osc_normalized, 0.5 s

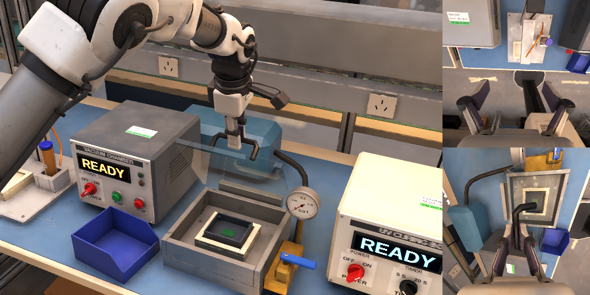R 632 -419 1125, 22 1 -98, -98 0 -22, 11. L 563 247 1255, 0 0 -100, 0 -100 0, 96. Camera -125 -727 1586, 79 35 -51, 42 -91 1

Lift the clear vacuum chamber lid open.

[0.290, 0.002, 0.077, 0.003, -0.023, 0.002, 1.00, -0.001, 0.004, 0.000, 0.000, 0.000, 0.001, -1.00]
